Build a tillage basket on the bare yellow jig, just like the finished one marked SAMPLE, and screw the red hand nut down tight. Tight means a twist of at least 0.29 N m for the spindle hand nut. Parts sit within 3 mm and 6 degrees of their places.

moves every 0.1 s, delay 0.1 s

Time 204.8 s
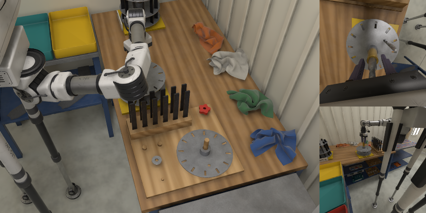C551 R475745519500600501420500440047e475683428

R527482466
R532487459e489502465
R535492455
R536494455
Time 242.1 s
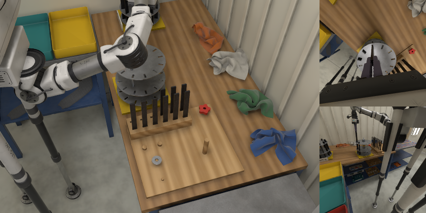C551 R480713542500600500597500478005e475675454

R500519500
R500516500
R499522500
R500530500
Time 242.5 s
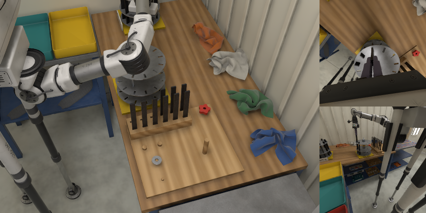C551 R481723542500600500597500478005e477680453

R500533500
R500529499
R500522499
R500516500
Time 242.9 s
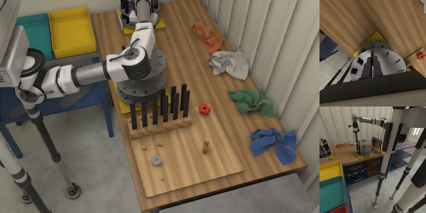C551 R480735542500600500597500478005e478686452

R500514500
R500513500
R500508500
hold
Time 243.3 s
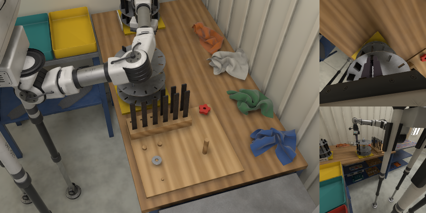C551 R481741542500600500597500478005e479689452

hold
R500502500500499500519
hold
hold
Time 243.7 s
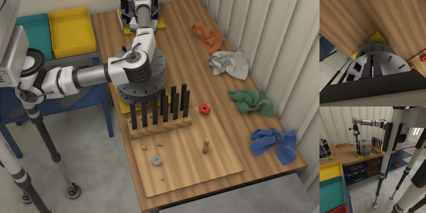C551 R480742542500600500598500478005e479689452

hold
hold
hold
hold
hold
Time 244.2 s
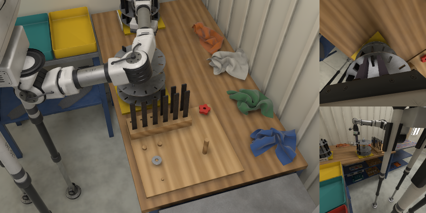C551 R480743542500600500598500478024e479689452

R500489500
R500478499500501500500
R502473492500504500500
R505476481500508500500
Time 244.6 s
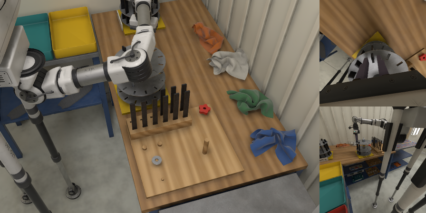C551 R480737542500600501597500477024e478687452

R510482466500513500500
R514488455500518500500
R515494448500522501500e495498452
R515497447500524501500e492499450
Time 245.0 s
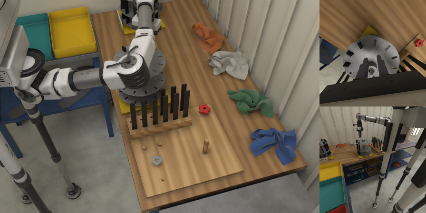C551 R485730527500600501591500458024e477683440

R515499447499525500500e489498451
R515500447499526500500e486497453
R515501447500526500500e484499454
R515503447500525500500e482500455
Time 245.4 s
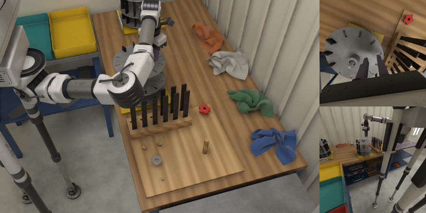C551 R491730505500600501570500429024e473682420

R515504447499524500500e480501457
R515505448499523501500
R514507450500520501500
R512510456500516500500
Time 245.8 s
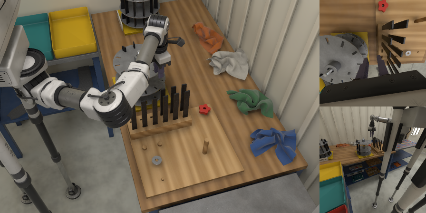C551 R496731486500600500546500411024e465682402

R508516469499511500500
R505520484499506500500
R502522494
R501519499
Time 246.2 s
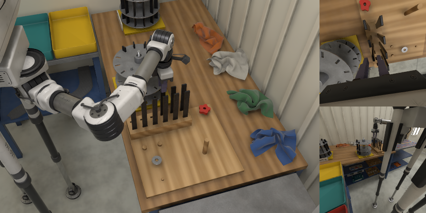C551 R500739473500600500530500404024e459685393

R500512500
hold
hold
hold
R500500500500500500476
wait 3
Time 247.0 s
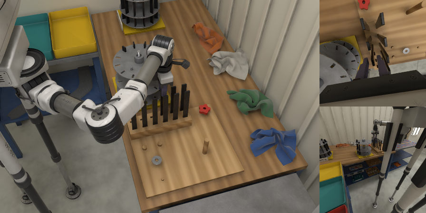C551 R500743473500600500530500405024e459687392

hold
hold
hold
hold
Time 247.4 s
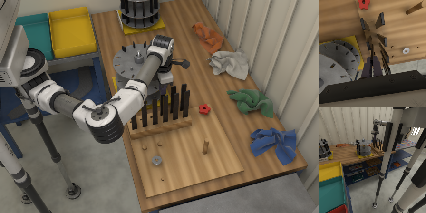C551 R500743473500600500530500405005e459687392

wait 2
R500489500
R500477500
R500467500
R500464500
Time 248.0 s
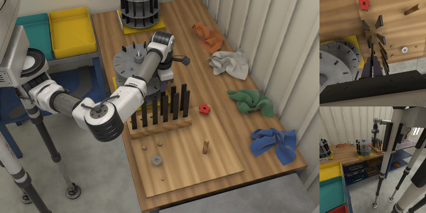C551 R500737473500600500530500405005e459685393

R500458501500502500500
R498453503500504500500
R495448506500506500500
R491446509500508499500
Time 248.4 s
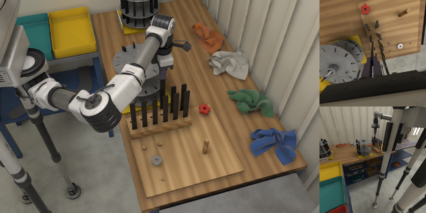C551 R499720473499600500526500404005e458677395

R486447516500509499500
R480451522500510500500e498473518
R474459528500510500500
R469467533500510500500e504483522
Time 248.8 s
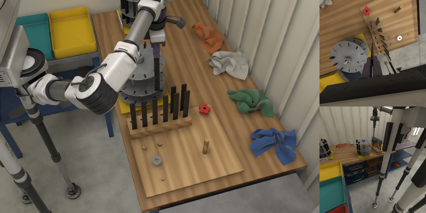C551 R493699480500600500513500401005e456665401

R465476538500510500500e508489525
R463483541501511500500e513496528
R462490542500511500500e513496530
R461495542500510501500e514499533
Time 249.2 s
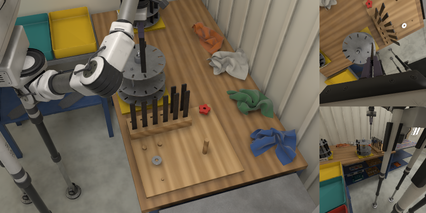C551 R481690494500600500500500400005e459660411

R460498543500510501500e513498536
R461501542501509500500e514502538
R462505541501508500500e512502539
R464509538500507500500e512505539
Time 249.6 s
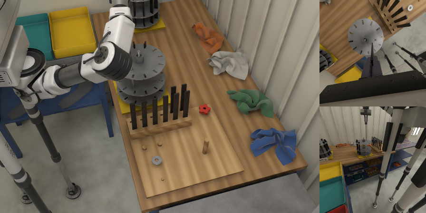C551 R463689513500600500485500401005e464659426

R473513528500506500500e512510532
R484514517500504500500e509511519
R494510507
R498503502
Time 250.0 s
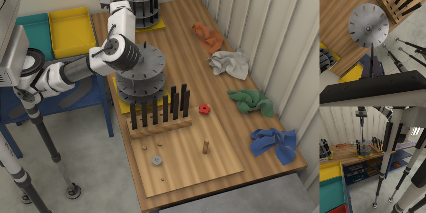C551 R453695523500600500478500402005e469662438

hold
hold
R498500501
R496501502
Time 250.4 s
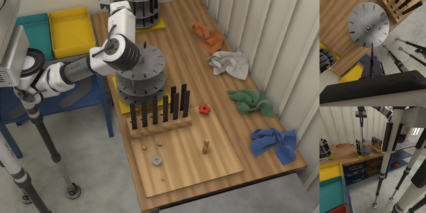C551 R453695524500600500478500403005e469663439

R496503502
R498504501
R500506500
R501510500
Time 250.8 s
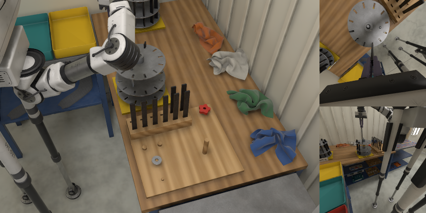C551 R451697524500600500478500402005e469663439

R500520500
R500530500
R500539500
R500543499e509520496
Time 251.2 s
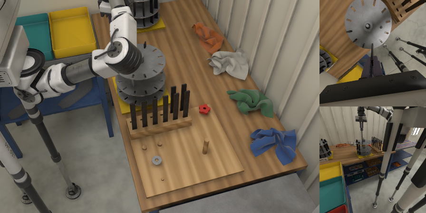C551 R452706524500600500478500403005e471666439

R500538499
R500529500
R500519500
R499516500
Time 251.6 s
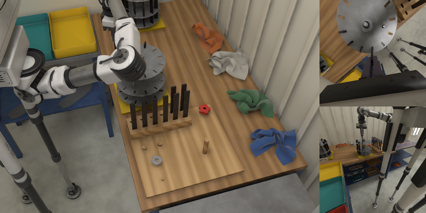C551 R452721524500600500478500403005e473672437

R500522500
R500530500
R500532499
R500529500
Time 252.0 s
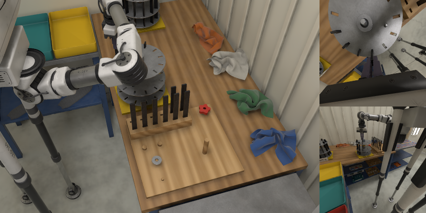C551 R452731524500600500478500403005e475676437

R500522500e504512501
R500516500e504511500
R500514500
R500513500
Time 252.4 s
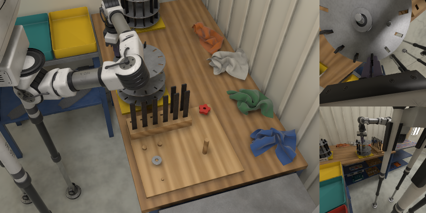C551 R452740524500600501478501403005e476681437

R499508500
hold
hold
hold
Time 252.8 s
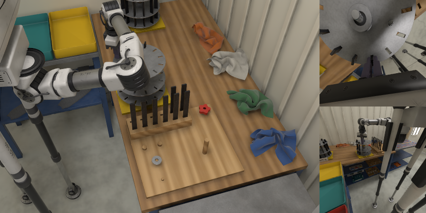C551 R452742524500600500478500403005e477682438

R500502500500500500519
hold
hold
hold
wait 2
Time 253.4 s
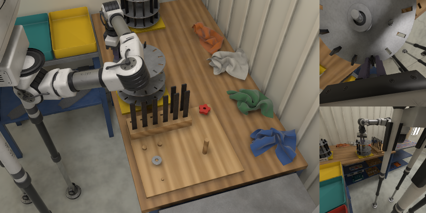C551 R452743524500600500478500403017e477682438

hold
hold
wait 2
R500487500
R502475499
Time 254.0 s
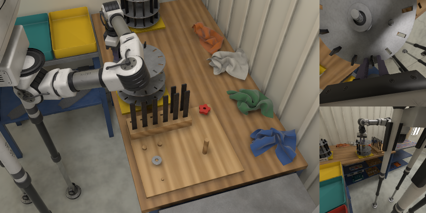C551 R452743524500600500478500403024e477683438

R509468493500498500500
R518469485500495500500
R530476475500492501500
R538484468500491501500
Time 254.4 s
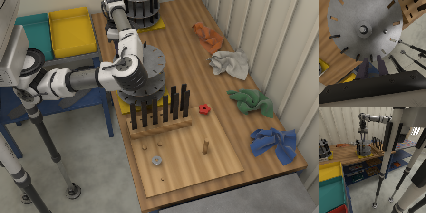C551 R456730521500600501482501402024e475678434

R543491465500490500500e494513463
R545495464499489499500
R545499463499488500500
R545502463499487500500e488503468
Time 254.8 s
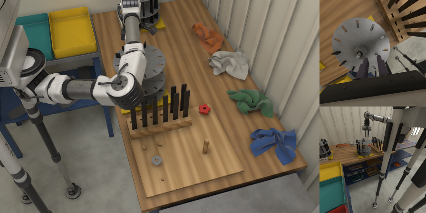C551 R474726506500600501497501400024e472682419

R545503463500487500500e486497471
R544503463500488499500
R544505464500489499500
R544508464500489499500
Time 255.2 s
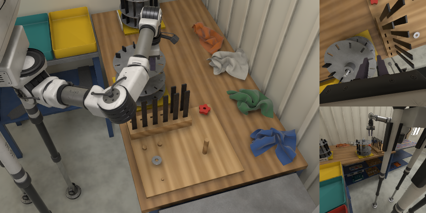C551 R492728491500600501515501401024e468683407

R542512466499490500500
R538516469499491500500
R526521478500494500500
R515525488500497499500
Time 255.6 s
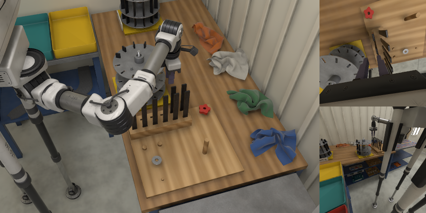C551 R507732479499600500527500404024e465688401

R506525496
R501522500
R499513500
R500505500
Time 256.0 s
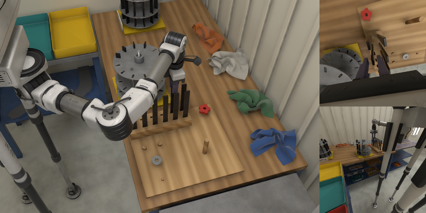C551 R511742476500600500529500404024e465693399

hold
hold
R500500501500499500476
hold
R500500500500500500500
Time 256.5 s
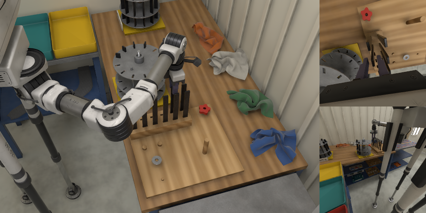C551 R511743476500600500529500404024e465694399

hold
hold
hold
hold
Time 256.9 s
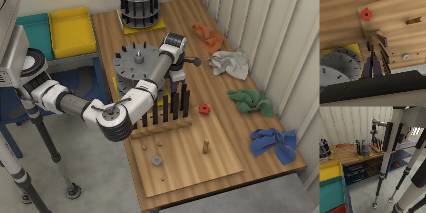C551 R511743476500600500529500404005e465694399

hold
R500490500
R500479500
R500469500
R499465500
R500461500500498500500e496471505
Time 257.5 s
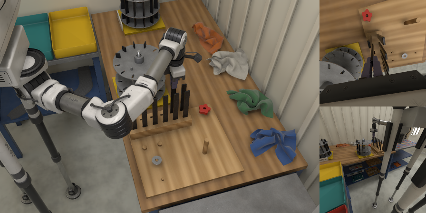C551 R511736476500600500530500404005e465691399

R500458502500497500500e495467507
R499452505500495500500e496469510
R497448510500493500500
R495448516500491500500
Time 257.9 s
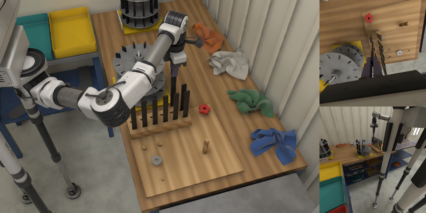C551 R510719477500600500533500406005e463679402

R493451523500490499500
R490458531500490499500
R488465538500490500500
R486474544500489500500
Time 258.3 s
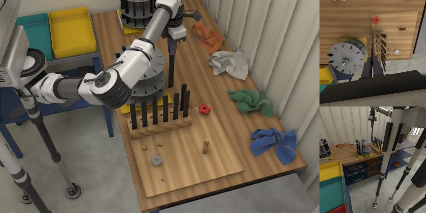C551 R508699485500600500546500411005e465669412

R485482549500489500500
R484490551500489500500
R484496552501490500500
R483500552501490500500
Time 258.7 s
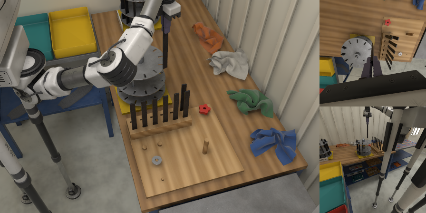C551 R503692502500600500557500418005e468664428

R483501552500490500500
R484503551500491499500
R485505548501493499500
R488508537501495500500
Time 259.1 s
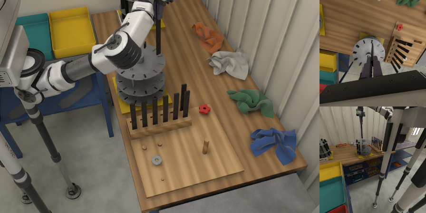C551 R496692523499600500568500427005e470664445

R492510524500497500500
R497507511500498500500
hold
hold
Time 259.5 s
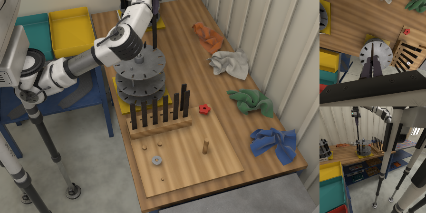C551 R492695537500600500573500432005e471665454

hold
R499500498
R498501496
R498502497
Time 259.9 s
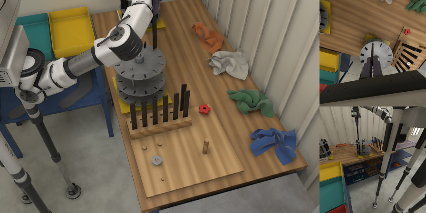C551 R492695537500600501573500432005e471665454

R499504498
R500507500
R501510500
R500519500
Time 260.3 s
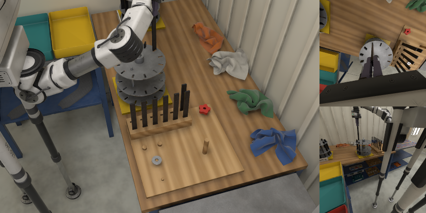C551 R491697536500600501573500432005e471666452

R500530500
R500540500
R500544500
R500538500
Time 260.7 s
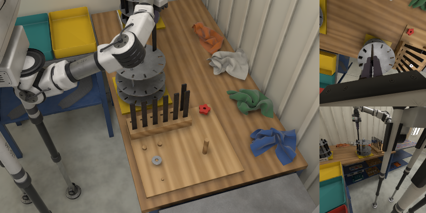C551 R491709536500600501573500432005e473671450

R500528500e506516496
R499519500
R499516500
R500522499
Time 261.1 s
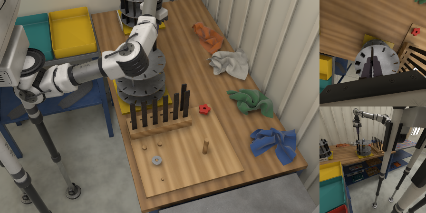C551 R491722536500600501573501432005e476677448

R500530499
R500533500
R500529500
R499522499
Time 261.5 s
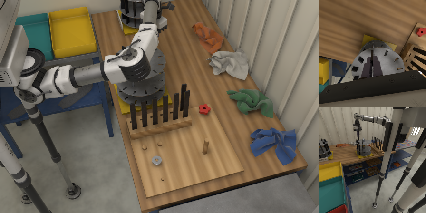C551 R491731536500600501573501432005e477682447

R499516499
R500514499
R500513499
R499508500
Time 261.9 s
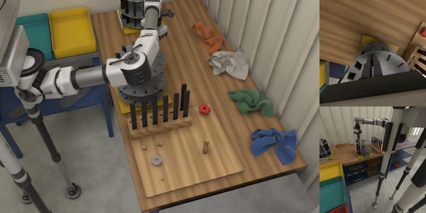C551 R491741536500600501573501432005e478686446

hold
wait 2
R500502499500500500519
hold
hold
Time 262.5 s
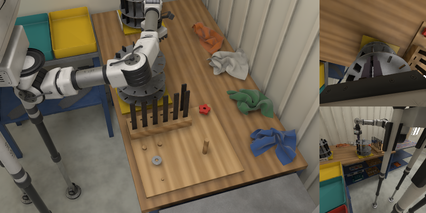C551 R491742536500600501573500432005e478687447

hold
hold
hold
hold
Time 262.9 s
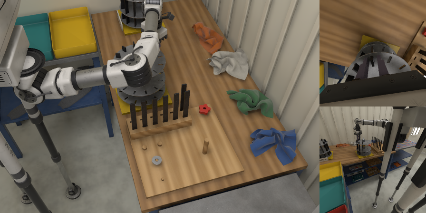C551 R491743536500600501573501432024e479687446

hold
R500488500
R501476499
R505471491500502500500
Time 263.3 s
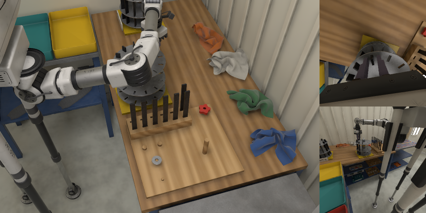C551 R491742536500600501573501432024e478686446

R510476481500505501500
R518483467500509500500
R523489456500511500500
R526494449499513500500
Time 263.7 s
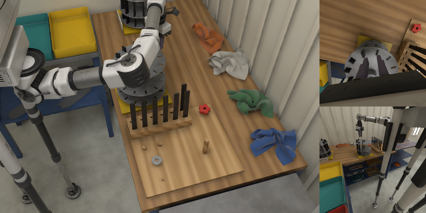C551 R496731526500600501567501426024e477682440

R527497449499514500500
R527500449500515500500e492503463
R527502449500515500500
R527504449500515500500
